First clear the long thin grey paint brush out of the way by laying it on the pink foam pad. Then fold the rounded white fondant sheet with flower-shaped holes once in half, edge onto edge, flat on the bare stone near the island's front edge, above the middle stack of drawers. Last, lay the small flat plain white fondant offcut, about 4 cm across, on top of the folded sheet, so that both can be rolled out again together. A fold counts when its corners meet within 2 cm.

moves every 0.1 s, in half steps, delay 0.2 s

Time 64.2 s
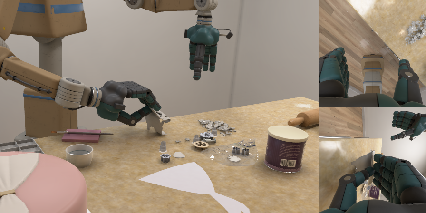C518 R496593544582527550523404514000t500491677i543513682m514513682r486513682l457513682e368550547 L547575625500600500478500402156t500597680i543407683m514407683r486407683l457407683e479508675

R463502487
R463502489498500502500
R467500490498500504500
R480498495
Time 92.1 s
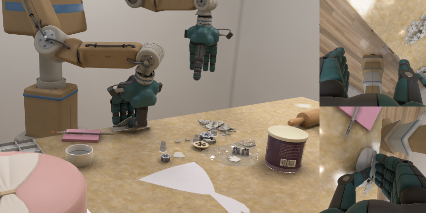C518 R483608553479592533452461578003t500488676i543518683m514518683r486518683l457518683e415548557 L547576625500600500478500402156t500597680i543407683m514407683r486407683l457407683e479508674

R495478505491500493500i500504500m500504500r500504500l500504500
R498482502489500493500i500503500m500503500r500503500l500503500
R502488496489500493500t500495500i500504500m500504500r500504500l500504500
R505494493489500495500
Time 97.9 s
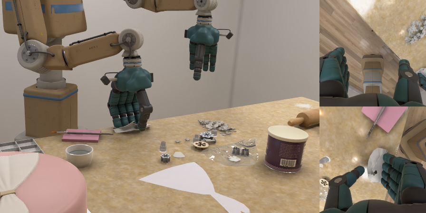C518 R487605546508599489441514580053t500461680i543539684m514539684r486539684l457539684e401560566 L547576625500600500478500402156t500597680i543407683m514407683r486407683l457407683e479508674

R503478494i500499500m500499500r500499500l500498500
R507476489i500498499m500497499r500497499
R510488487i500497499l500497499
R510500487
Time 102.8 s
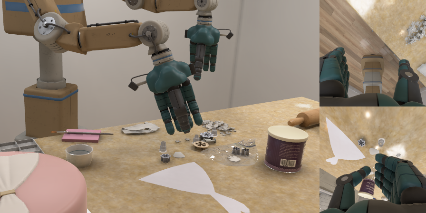C518 R526590501539590481506518598013t500480680i543518683m514518683r486518683l457518683e423534547 L547576625500600500478500402156t500597680i543407683m514407683r486407683l457407683e479509675

R505520495497506496500
R500512502
R493506505
hold
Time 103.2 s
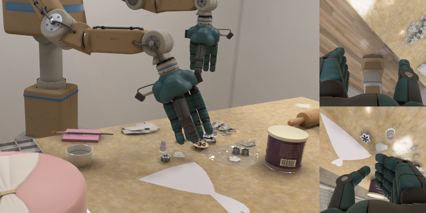C518 R530595496542588477515518597013t500479680i543518683m514518683r486518683l457518683e426534548 L548576625500600500478500402156t500597680i543407683m514407683r486407683l457407683e479509675

hold
hold
R498502504
R498510504 L489494509
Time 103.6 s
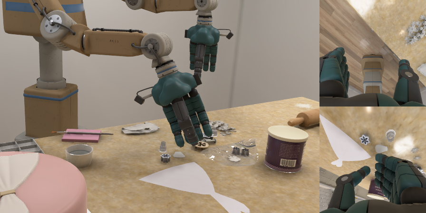C518 R529596496542588477515519597013t500479680i543518683m514518683r486518683l457518683e425534549 L547576625500600500478500402156t500597680i543407683m514407683r486407683l457407683e479509675

R496514503
R496512503 L489496509
R494506503
hold
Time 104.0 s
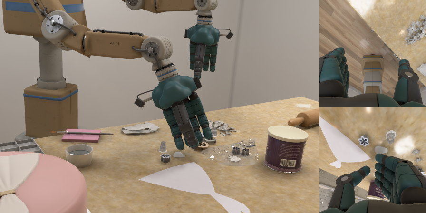C518 R529599496542588477515519597013t500479680i543518683m514518683r486518683l457518683e426535549 L547575625500600500478500402156t500597680i543407683m514407683r486407683l457407683e479509675

hold
hold
hold
hold
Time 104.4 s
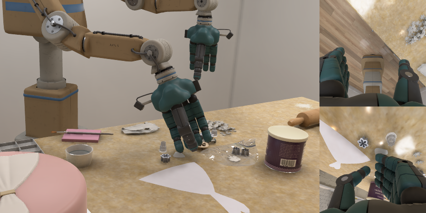C518 R529600496542588477515519597013t500479680i543518683m514518683r486518683l457518683e426535549 L547576626500600500478500402156t500597680i543407683m514407683r486407683l457407683e479509675

R497492506
hold
R495494505
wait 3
R496496503500498500500
R496500503
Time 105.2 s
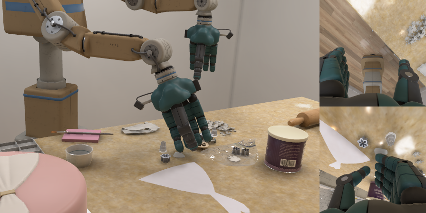C518 R529600496542588477515519597013t500479680i543518683m514518683r486518683l457518683e426535549 L547576626500600500478500402156t500597680i543407683m514407683r486407683l457407683e479509675

R496500501
R498500504
R498500504
R495502505
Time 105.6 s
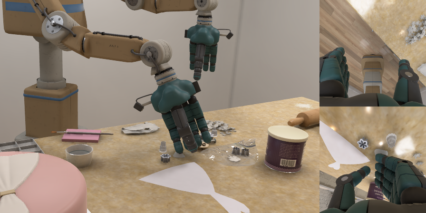C518 R529601496542588477514519597013t500479680i543518683m514518683r486518683l457518683e426535550 L547576626500600500478500402156t500597680i543407683m514407683r486407683l457407683e479509675

R496502503
R494502503
R495494505
Ri500501501
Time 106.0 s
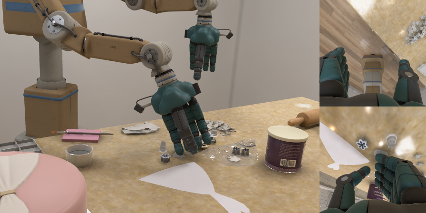C518 R529602496542588477514519597013t500479680i543518683m514518683r486518683l457518683e427535550 L547576626500600500478500402156t500597680i543407683m514407683r486407683l457407683e479509675

R496494503
hold
hold
hold
hold
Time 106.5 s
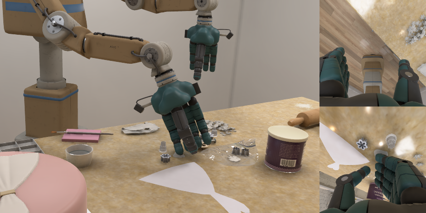C518 R529602496542588477514519597013t500479680i543518683m514518683r486518683l457518683e426535550 L547576626500600500478500402156t500597680i543407683m514407683r486407683l457407683e479509675

R494496503
hold
R495498509
R497500520i500501501
R497500536
R498500548 L491494509
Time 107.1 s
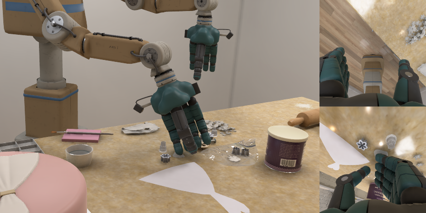C518 R529602496542588477514519597013t500479680i543518683m514518683r486518683l457518683e426536550 L547576626500600500478500402156t500597680i543407683m514407683r486407683l457407683e479509675

R493500556i500502501
R486500563
R472500559
R463500556i500503502
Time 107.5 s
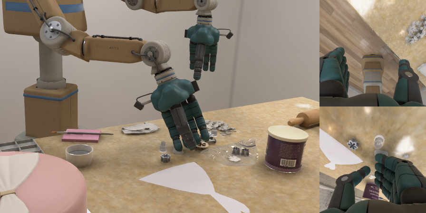C518 R528602506542588477514519597012t500479680i543517683m514517683r486517683l457517683e421542554 L547575626500600500478500402156t500597680i543407683m514407683r486407683l457407683e479509675

R454502546
R451502540
R454502532502500500500
R462502527
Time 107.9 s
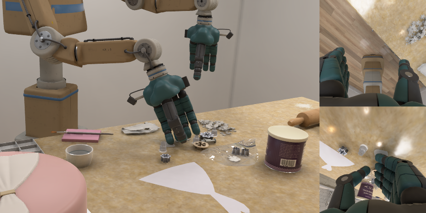C518 R521602516542588476514519597013t500479680i543517683m514517683r486517683l457517683e410550556 L547575626500600500478500402156t500597680i543407683m514407683r486407683l457407683e479509675

R473502519
R484502512i500504502
hold
hold
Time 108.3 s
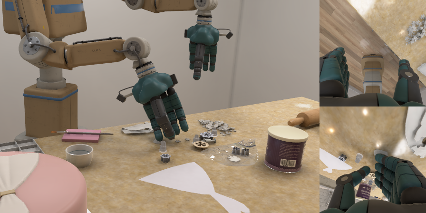C518 R514602520542588477514519597013t500479680i543517683m514517683r486517683l457517683e405553556 L547575626500600500478500402156t500597680i543407683m514407683r486407683l457407683e479509675

R496496503t500498500i500505502m500502500r500502500l500502500
R496486503i500506502
R495474505502506500500
R493464505505514505500i500502501
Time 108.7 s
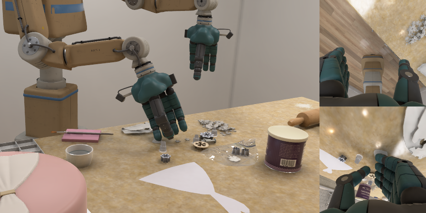C518 R514602521542588477514518597014t500478681i543519683m514519683r486519683l457519683e405553556 L547575626500600500478500402156t500597680i543407683m514407683r486407683l457407683e479509675

R491466507513528510500i500500501
R489476509519540512500i500499500
R487486510524550517500
R484488512526554519500
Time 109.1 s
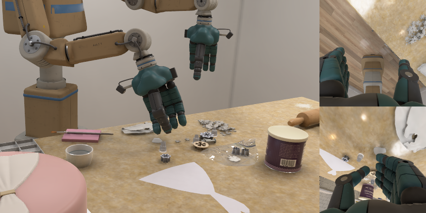C518 R512596521534591478528513595017t500477681i543520684m514520684r486520684l457520684e410550555 L547575626500600500478500402156t500597680i543407683m514407683r486407683l457407683e479509675

R482488512526554519500
R481490510526554519500
R481492508526556517500
R483496510524556515500
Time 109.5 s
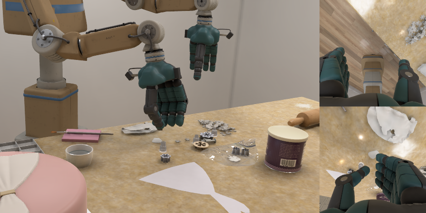C518 R509595523514598486562502578017t500477681i543520683m514520683r486520683l457520683e420543554 L547575626500600500478500402156t500597680i543407683m514407683r486407683l457407683e479509675

R487506508517556512500
R491514507511554507500
R493516505506540503500
R496512503500526500500
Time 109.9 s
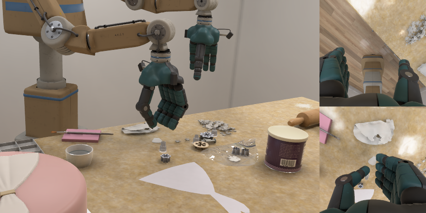C518 R506596525501600499589500545017t500477681i543520683m514520683r486520683l457520683e426538553 L547575626500600500478500402156t500597680i543407683m514407683r486407683l457407683e479509675

R496506503500514500500
R498500504
hold
hold
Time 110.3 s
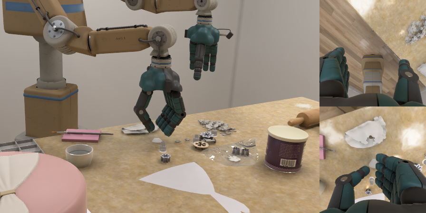C518 R505600525500600501596500528017t500477681i543520683m514520683r486520683l457520683e426538553 L547575626500600500478500402156t500597680i543407683m514407683r486407683l457407683e479509675

R498500504
R498508504
R498518502498498500500
R498522502
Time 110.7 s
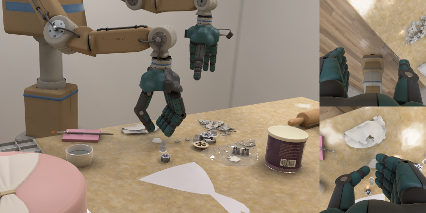C518 R505601525500600501596500529017t500477681i543520683m514520683r486520683l457520683e426539554 L547575626500600500478500402156t500597680i543407683m514407683r486407683l457407683e479509675

R498518502
R498510502
R498502502
hold
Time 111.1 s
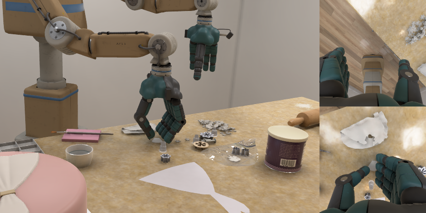C518 R506606525500600500596500530017t500477681i543520683m514520683r486520683l457520683e427539555 L547575626500600500478500402156t500597680i543407683m514407683r486407683l457407683e479509675

R496496503
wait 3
R498496504
R495500505
R495502505
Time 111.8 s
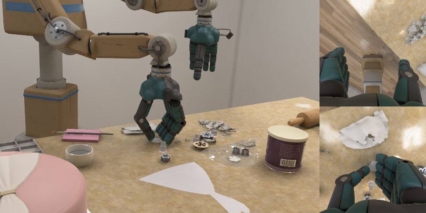C518 R506606525500600500595500530017t500477681i543520683m514520683r486520683l457520683e427539555 L547575626500600500478500402156t500597680i543407683m514407683r486407683l457407683e479509675

R496504503
R498502504
R496494503
R498494504
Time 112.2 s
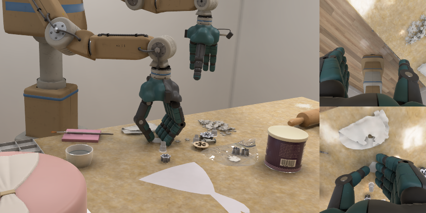C518 R505607525500600500596500530016t500477680i543520683m514520683r486520683l457520683e427540555 L547575626500600500478500402156t500597680i543407683m514407683r486407683l457407683e479509675

hold
hold
hold
hold
hold
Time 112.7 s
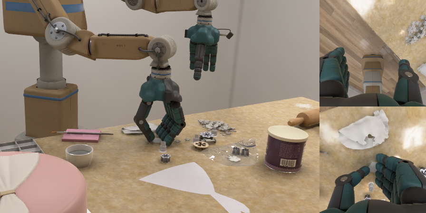C518 R506607525500600500595500530017t500477680i543520683m514520683r486520683l457520683e427540555 L547575626500600500478500402156t500597680i543407683m514407683r486407683l457407683e479509675

R498498502
R498500502500502498500
R498502504
Rt500502500i500499500m500499500r500499500l500499500
Rt500502499
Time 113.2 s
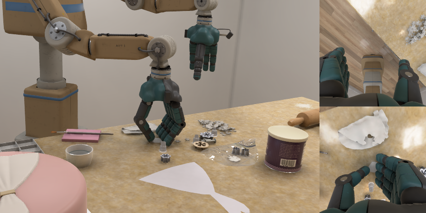C518 R506607525500600500596500529016t500477680i543520683m514520683r486520683l457520683e426540555 L547575626500600500478500402156t500597680i543407683m514407683r486407683l457407683e479509675

R498500504t500506498i500498499m500498499r500498499l500498499
Rt500510497i500496499m500496499r500496499l500496499
R498500504t500510497
hold
